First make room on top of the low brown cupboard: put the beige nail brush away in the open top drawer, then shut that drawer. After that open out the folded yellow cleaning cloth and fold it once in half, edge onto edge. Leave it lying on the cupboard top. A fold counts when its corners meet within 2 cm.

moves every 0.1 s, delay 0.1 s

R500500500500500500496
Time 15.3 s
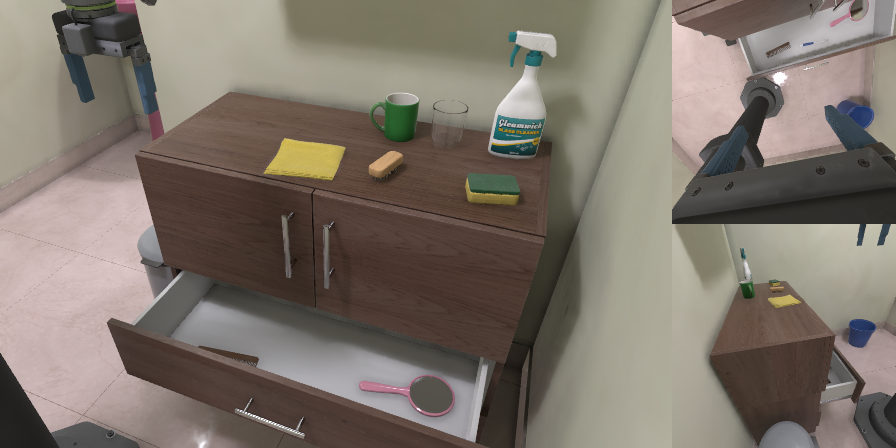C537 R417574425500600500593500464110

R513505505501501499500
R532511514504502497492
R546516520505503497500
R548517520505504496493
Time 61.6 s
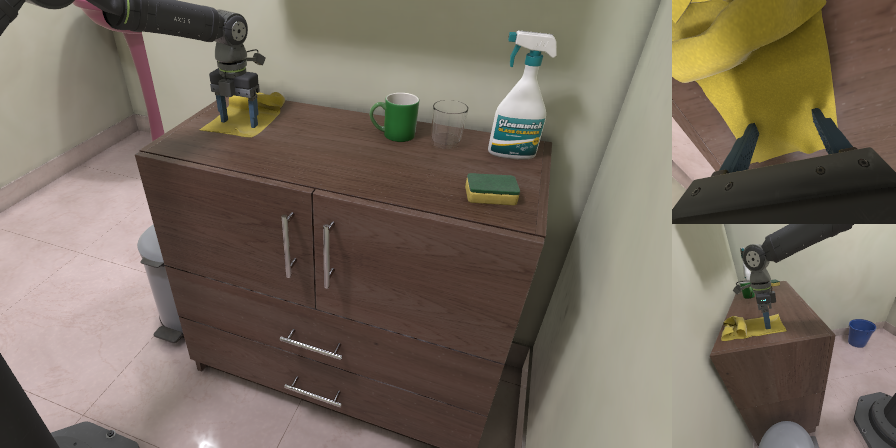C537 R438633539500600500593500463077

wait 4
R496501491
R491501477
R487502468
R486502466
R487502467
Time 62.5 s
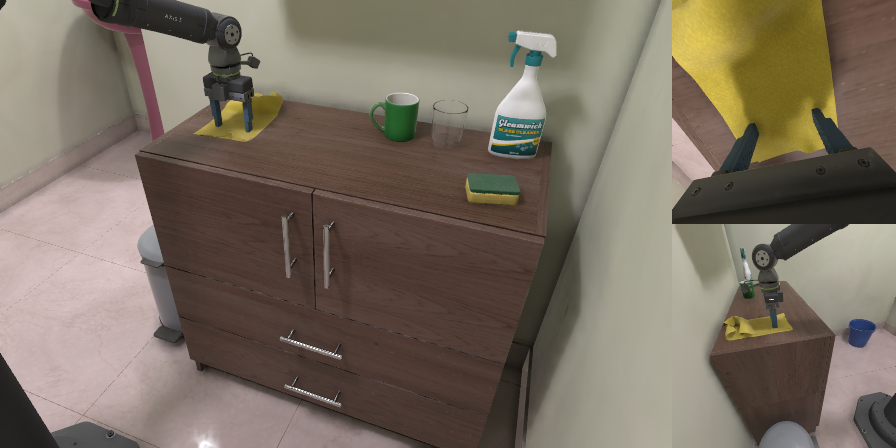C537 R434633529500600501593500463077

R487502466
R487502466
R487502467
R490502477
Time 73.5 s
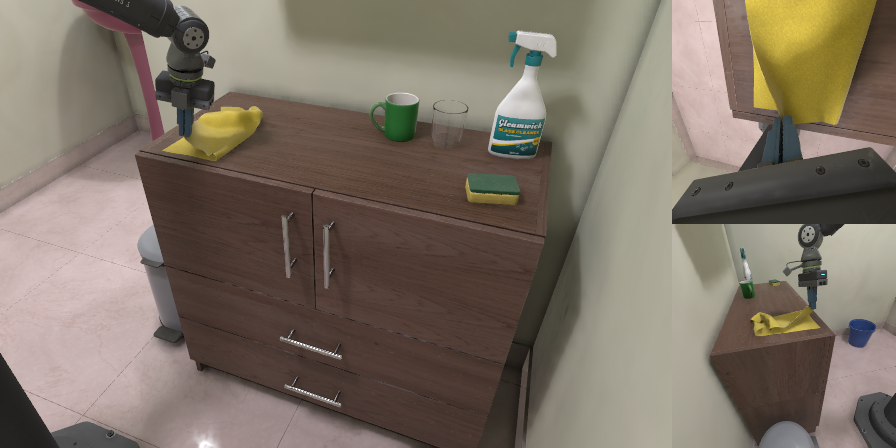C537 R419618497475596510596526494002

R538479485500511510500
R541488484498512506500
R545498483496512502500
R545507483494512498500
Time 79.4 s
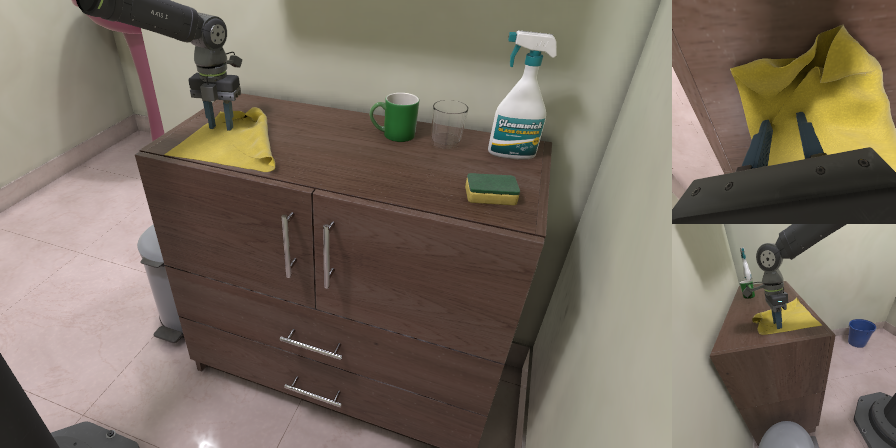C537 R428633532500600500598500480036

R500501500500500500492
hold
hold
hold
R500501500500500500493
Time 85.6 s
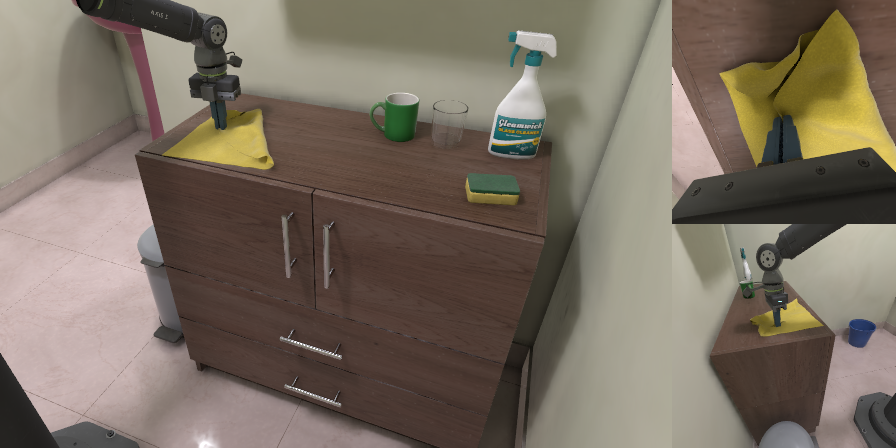C537 R428633532500600500598500480002

hold
hold
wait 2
R506487501499500507500
R513474502498499514500
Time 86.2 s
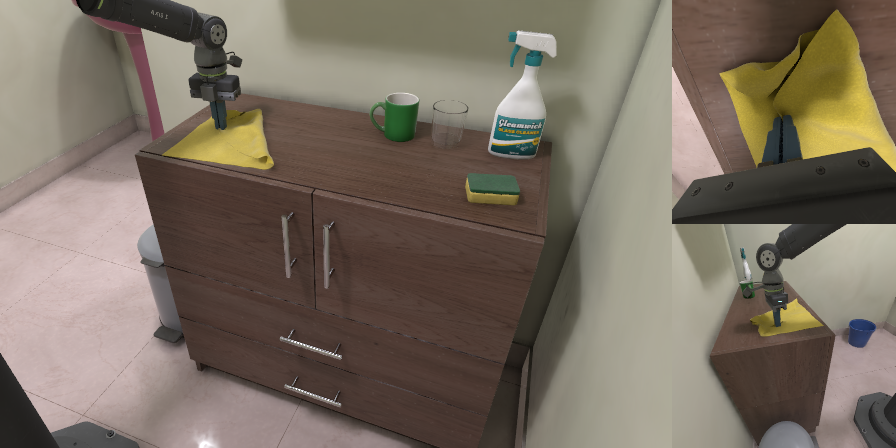C537 R428633532499600500598501480002

R521468503499499516500
R526467505500499515500
R533469505503500510500
R536474506507500504500
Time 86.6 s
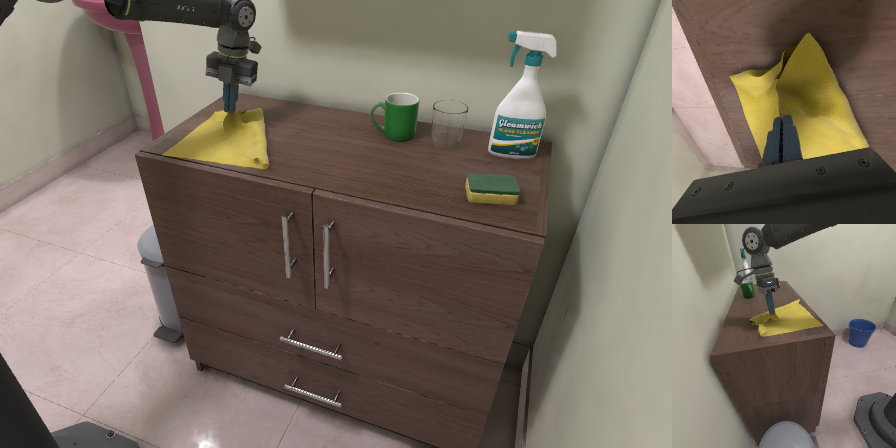C537 R437619534478598499596521482002

R541480506510499498500
R543487507512500493500
R543495507513500489500
R542500507512500487500
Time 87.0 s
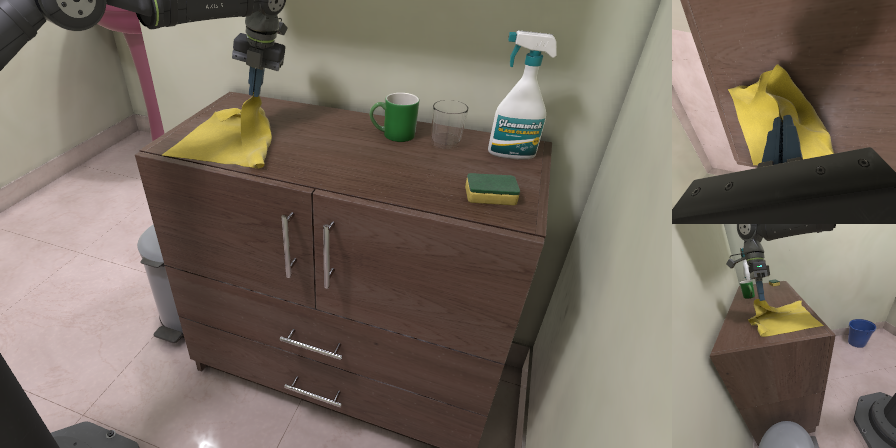C537 R455612537483598513597519485002

R541506507510501485500
R541512507508501484500
R540518507507500483500
R540522507506500482500
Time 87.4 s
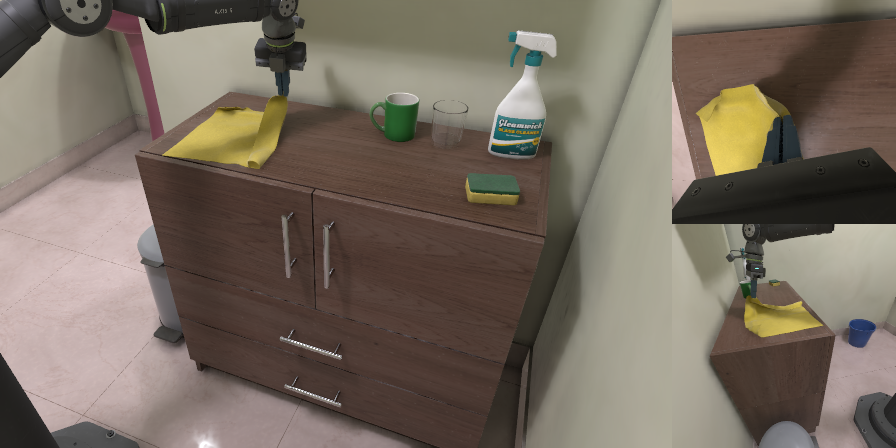C537 R472615540504596526599500486002

R538525506505501483500
R535528506504501484500
R531526505504501485500
R524521504504501488500
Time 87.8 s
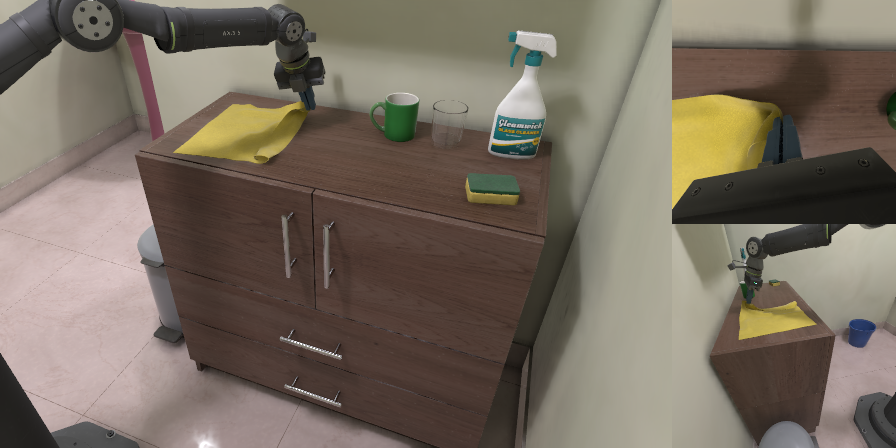C537 R488626542526591533596478485002

R514513502502501493500
R505505501501500497500
hold
R500500500
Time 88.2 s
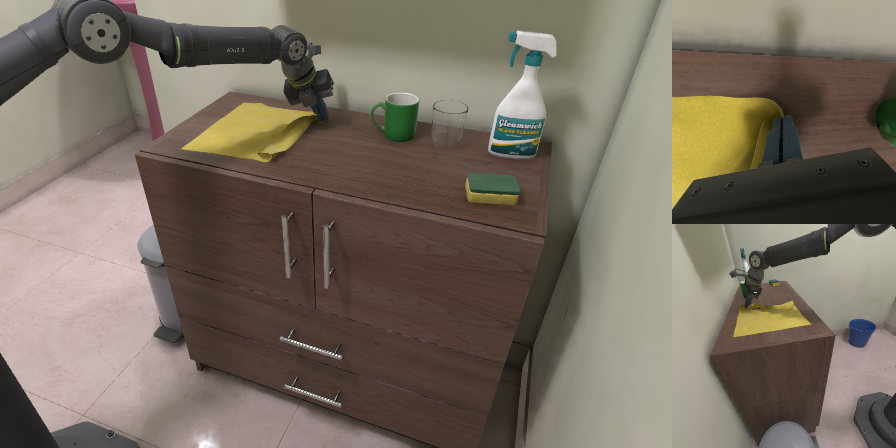C537 R493631543534587535594470484002

hold
R501498500
R506489497499501497500
R512482495499502494500
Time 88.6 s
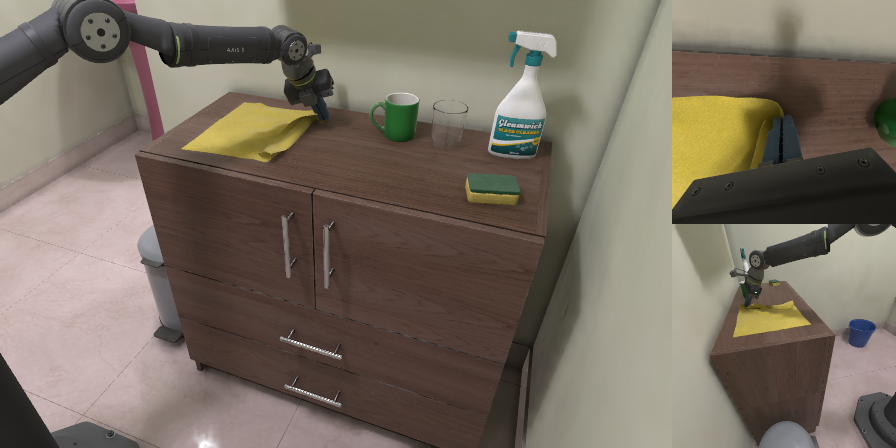C537 R494629542535587535593468483002

R516487497501502493500
R518500500502501492500
R516511503503501492500
R512515505504500494520
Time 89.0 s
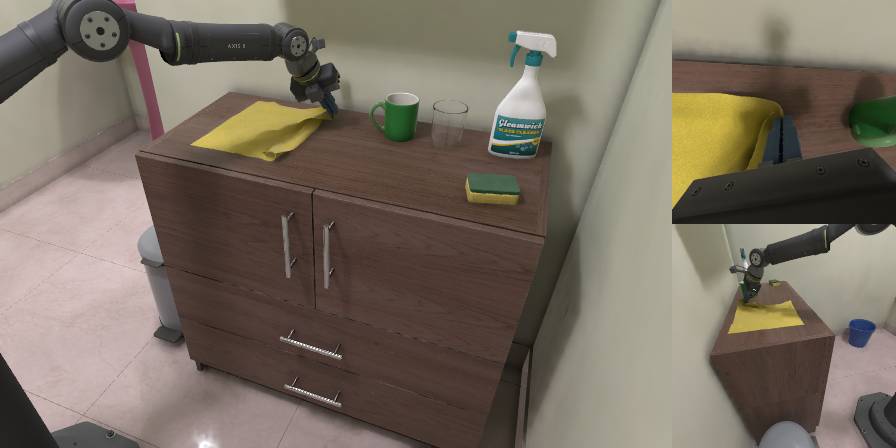C537 R501627542545582536589459481002

R507511503
R503504501501500499500
hold
R498499499500500500510
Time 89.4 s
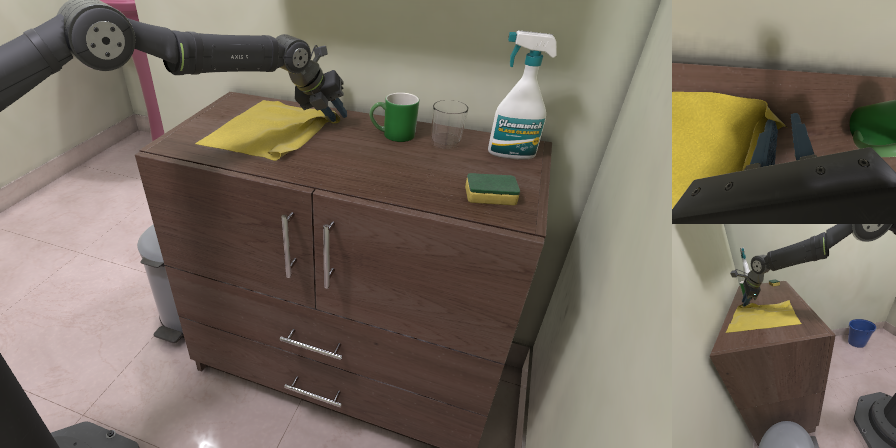C537 R502630543547580538588457480022

R495488496499500501500
R490478492498501503497
R484474484495502508500
R479480478492503513494
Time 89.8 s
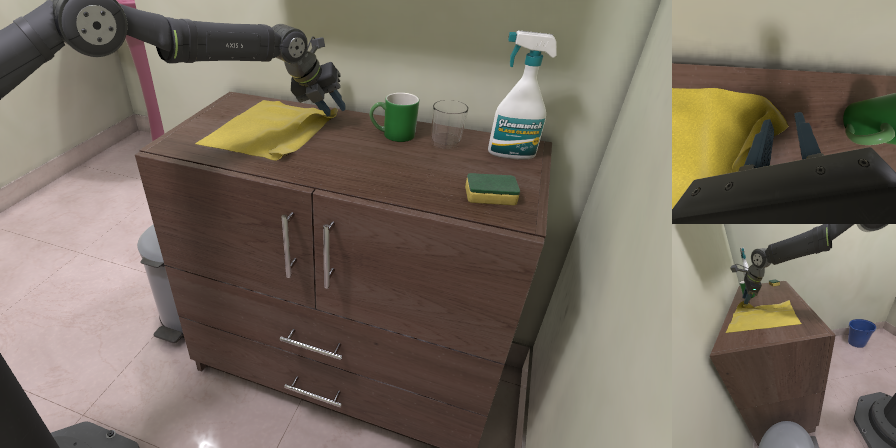C537 R498622539543583534590462480032

R476483476490503515500
R474484475489503515496
R471488472489504515500
R466492468490505515500
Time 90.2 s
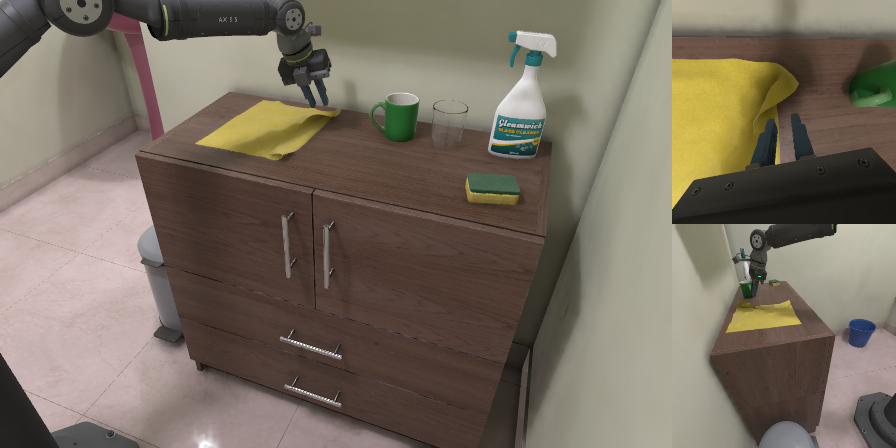C537 R487616529526595520595478480022

R462498465491506514500
R459505463492507513496
R457511463493508511500
R457513464494508509500
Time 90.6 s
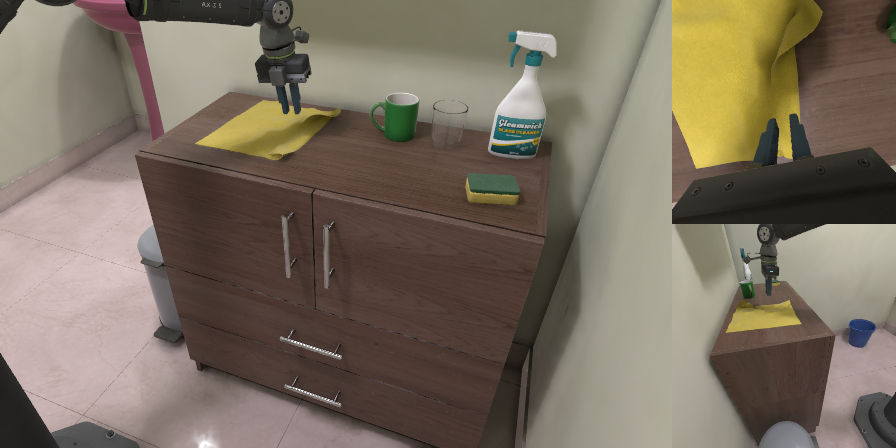C537 R470617514510599507596493472018

R456514464494507508500
R459514466494506507500
R474509478496504505500
R490503492498502503497
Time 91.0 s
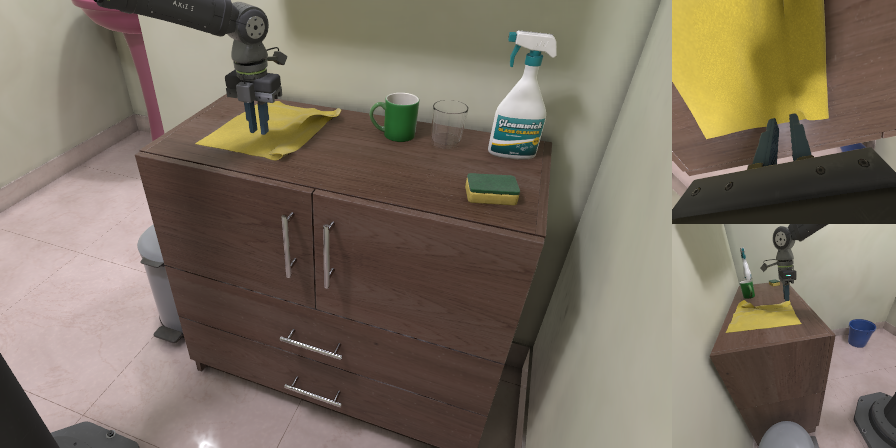C537 R454622501501600500593499464018

hold
R500500500500500500500
hold
hold
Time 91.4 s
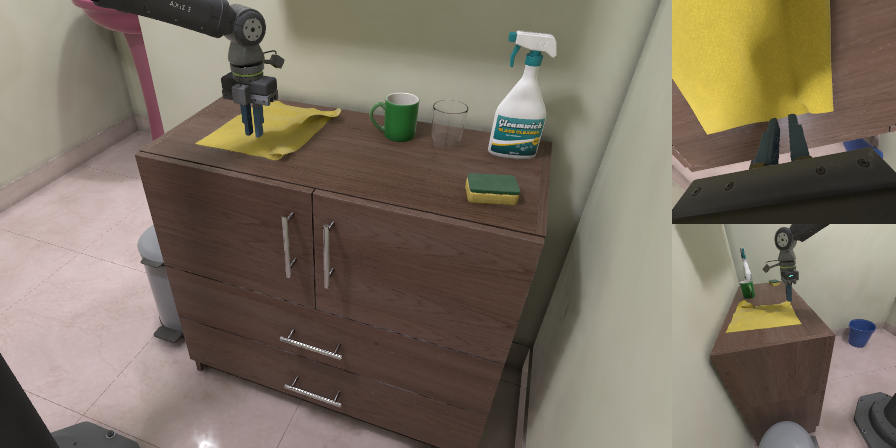C537 R454622501500600500593500463015

hold
R505513506499500497500
R510525511498500494500
R508527510498500495500
R503518504
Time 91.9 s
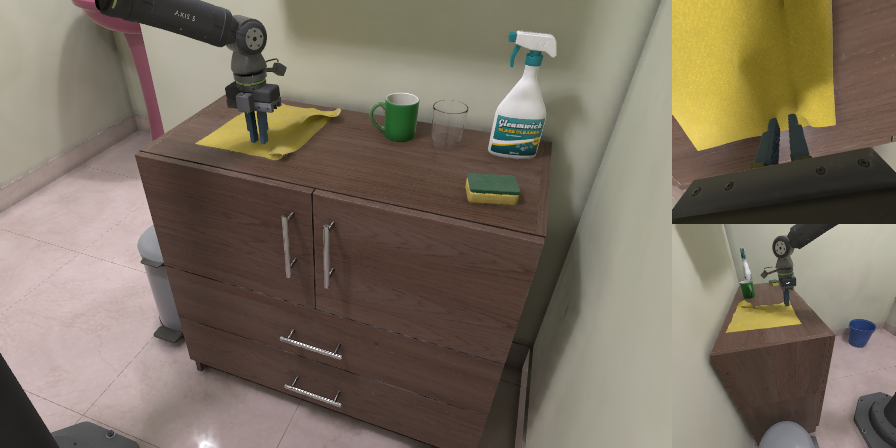C537 R457630504506600498593494463015

R500510501
R500503500
hold
hold
hold
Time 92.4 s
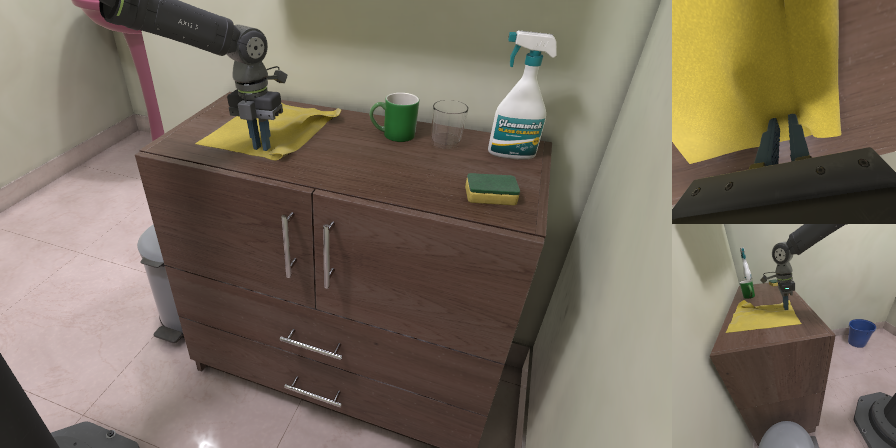C537 R457633504506600498593493463015

R500502500
R500504500
R500504500
R500500500
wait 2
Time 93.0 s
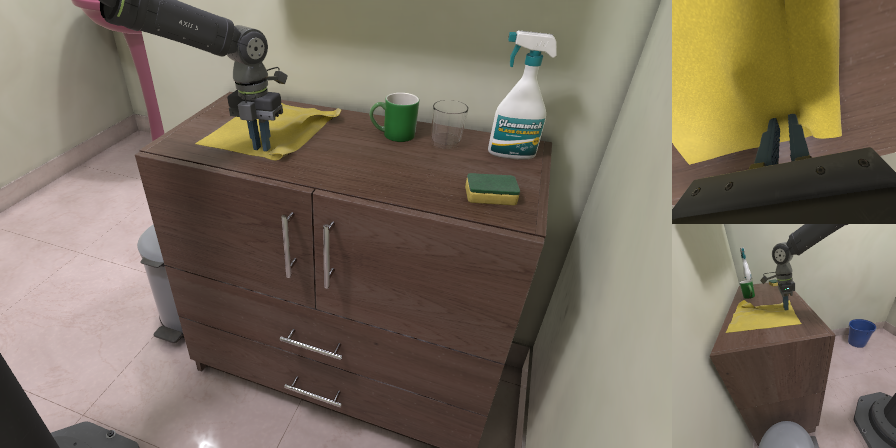C537 R457633504506600498593493463015

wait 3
R501501496500500501519
R501501492500500502538
R502501490501500502500
R502501490501500502540
R502501489500500501540
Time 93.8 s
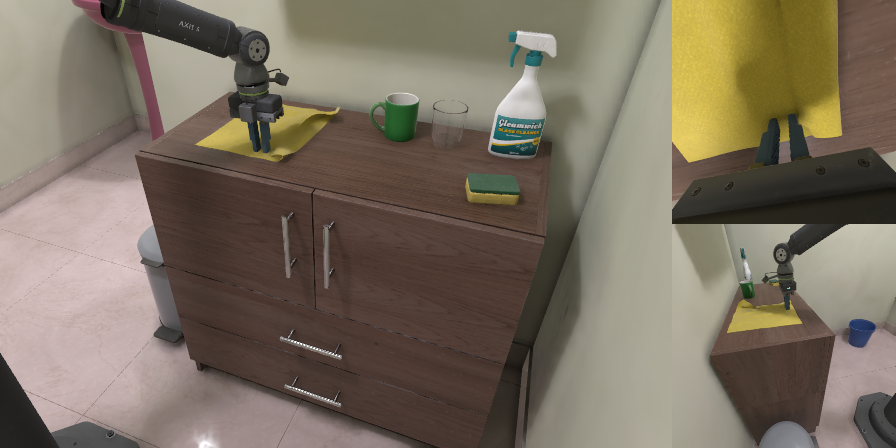C537 R457633501504600499593496463031

R502501490500500501540
R502501490500500500530
R502501490500500500529
R502501490
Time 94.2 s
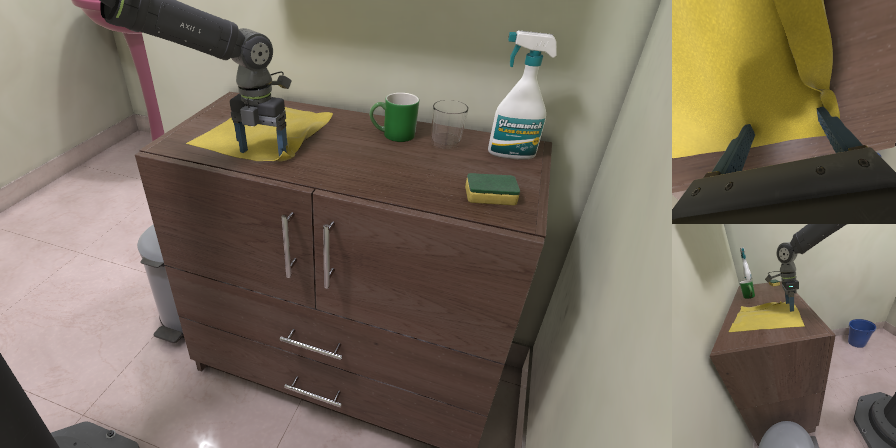C537 R458633497503600499593497463100

R502501490
R499501493
R497500494
R502492495
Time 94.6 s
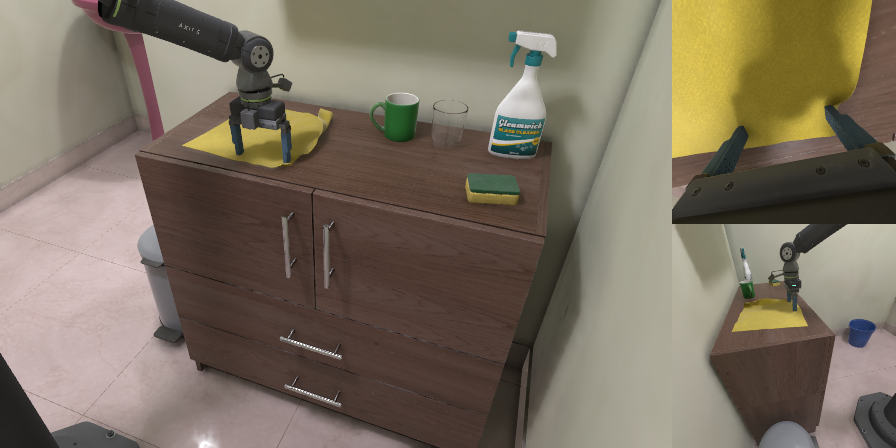C537 R458633493502600499593498463110

R511483494500499500490
R519479490500499501481
R524480484500500501460
R528487478501500502460
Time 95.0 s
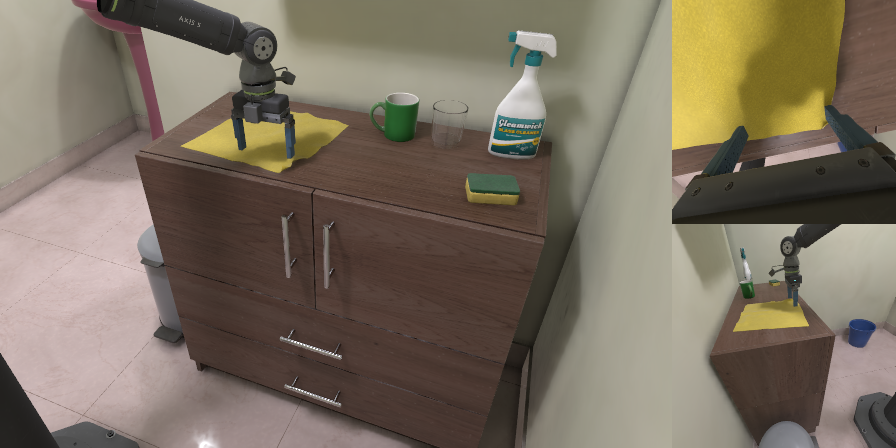C537 R464626489501600499593498464095

R530492474501500503460
R519498482
R506499494
hold
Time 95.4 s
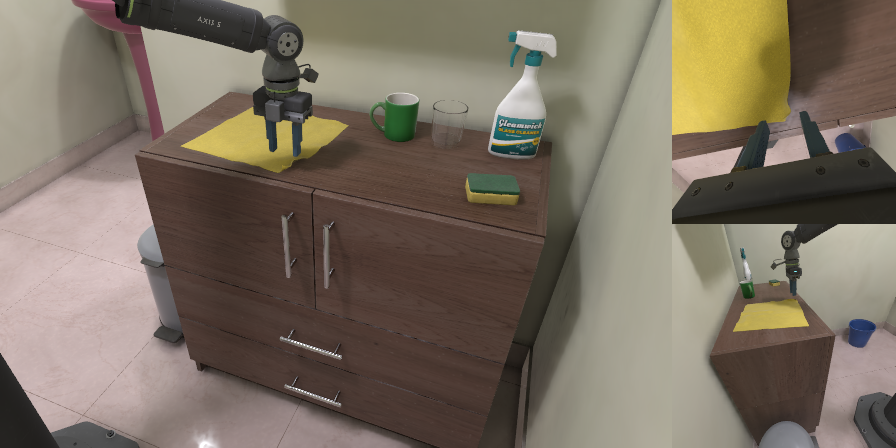C537 R473623481498600500593502464045

hold
R499503499501508500500
R498506498501515500497
R498506498500518500500
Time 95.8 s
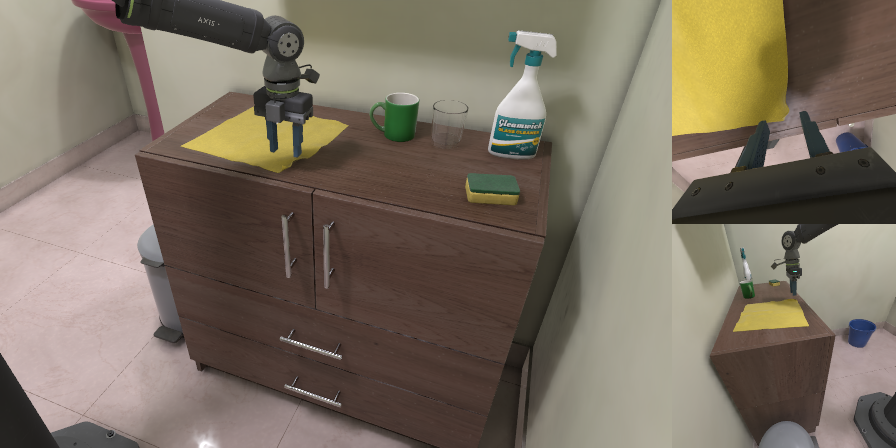C537 R473624480498600501590502457045

R498506499500518500500
R498508498500518500500
R498509498500517500500
R498514499500513500500
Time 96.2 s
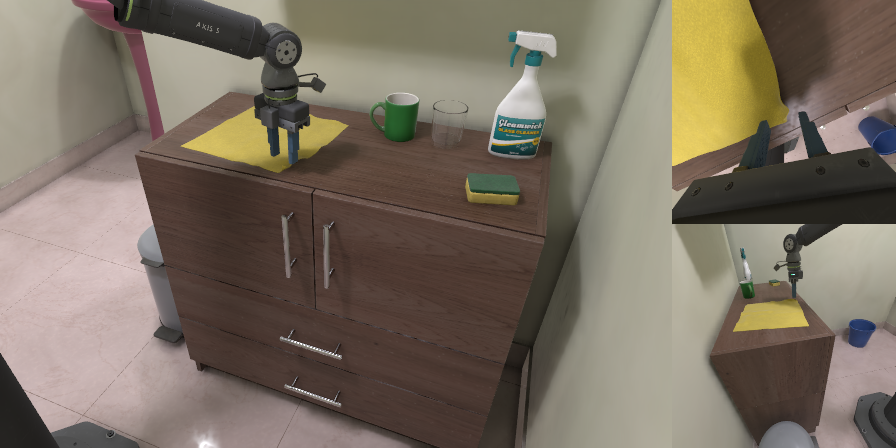C537 R472627480499600501575502434042

R499519499500508500500
R499515500500504500500
R500505500
hold
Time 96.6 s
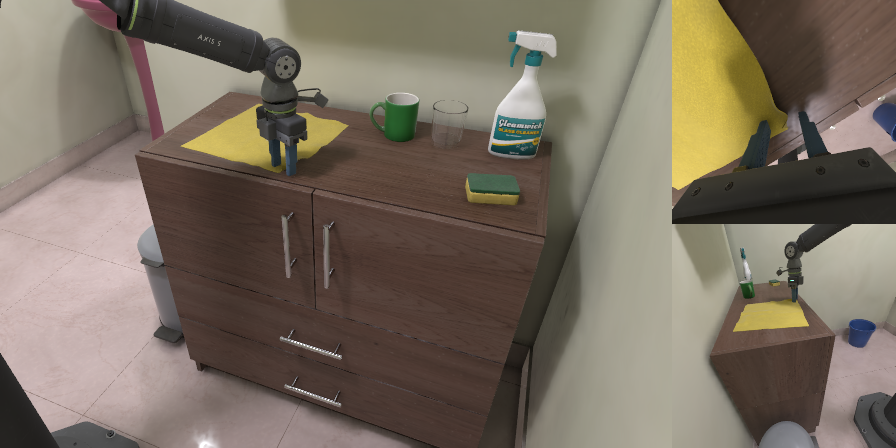C537 R471633480499600501568502426042

R500499500500499500480
R500499500
R500500500500500500500
hold
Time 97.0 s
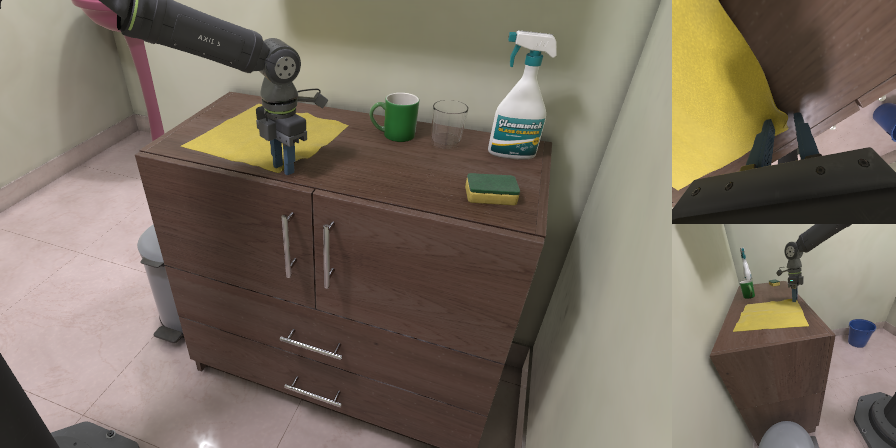C537 R472633480499600501568502427022

hold
R500500500500500500478
hold
hold
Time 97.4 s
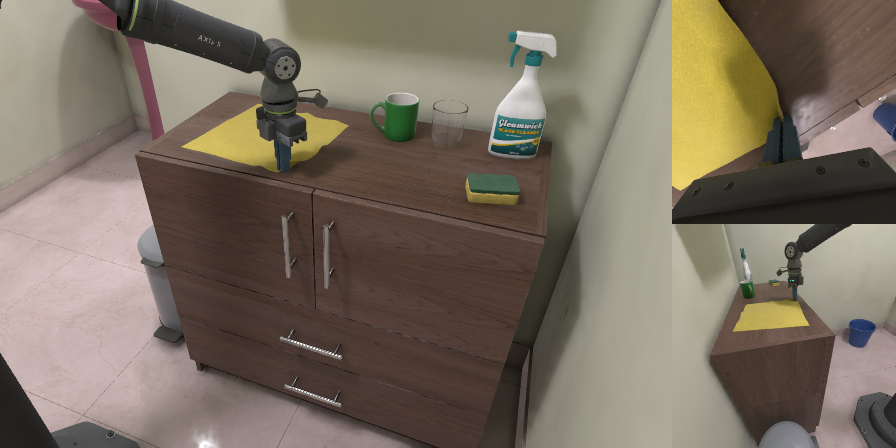C537 R472633480499600501568502427002

hold
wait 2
R495487502497498493500
R488474505494496486500
R482467508492494484500
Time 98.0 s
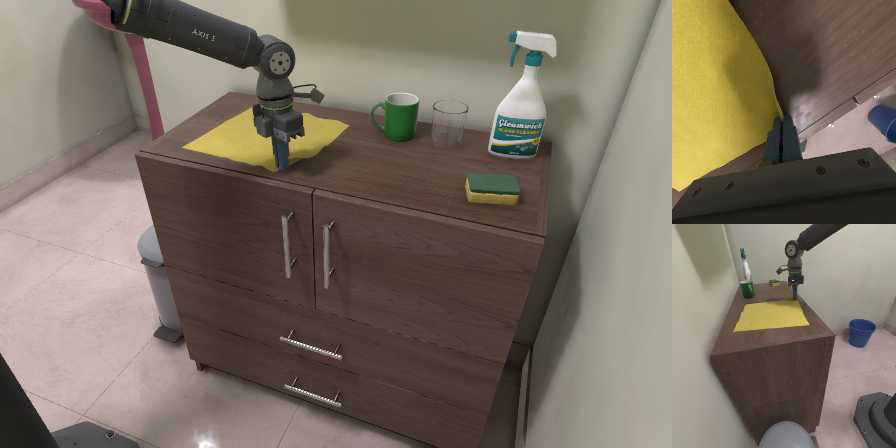C537 R469627481509600497570492429002

R479470508492493486500
R472470512492491487500
R466472514491489489500
R460478518492487493500
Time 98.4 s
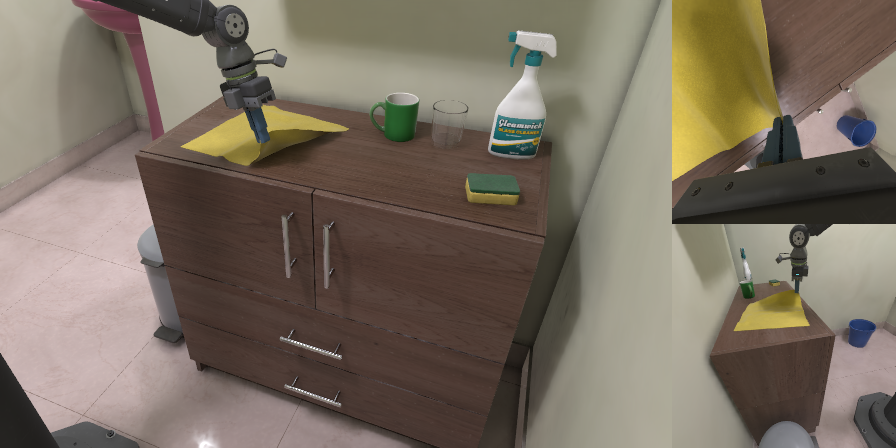C537 R458615485529595488575470441002

R456486519493487497500
R455496519495486501500
R452502520496485505500
R455511519498486509500
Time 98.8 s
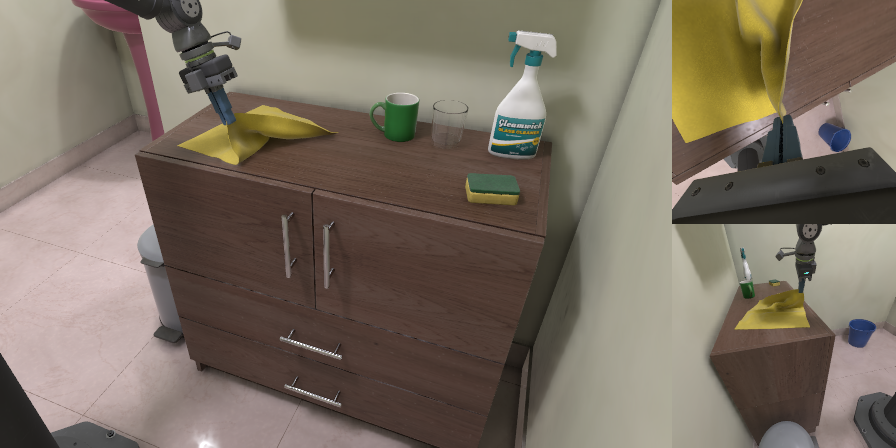C537 R438612494532594487585466460002

R455518519500486511500
R458525518501486512500
R461528516501487512500
R477520509501492508500
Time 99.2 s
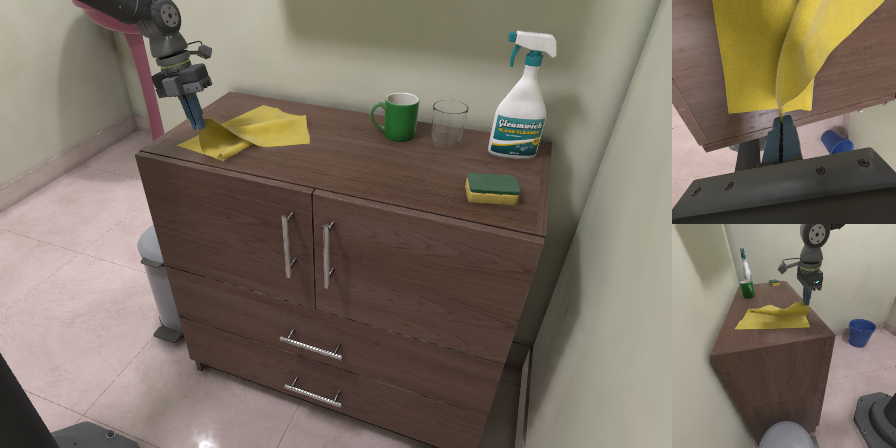C537 R420621501519598492596480479002

R492507503
hold
hold
hold
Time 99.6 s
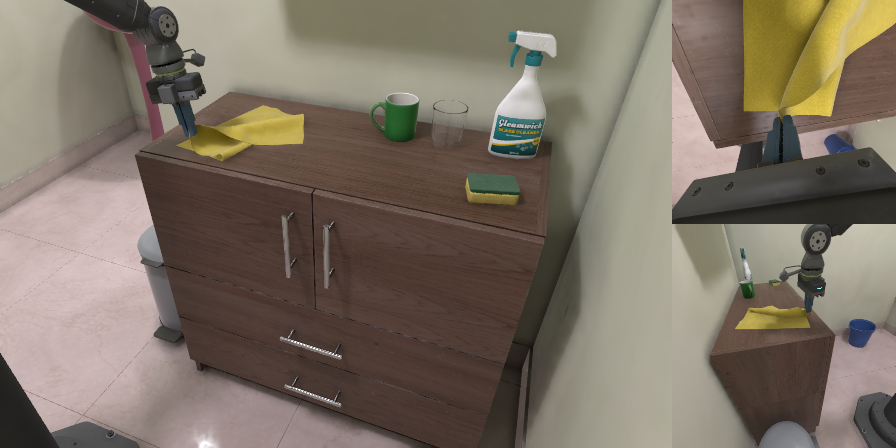C537 R418623502516598493597483481002

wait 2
R492505504499499502500
R484509507499499503500
R482511508500499503500
R483512508501499504500
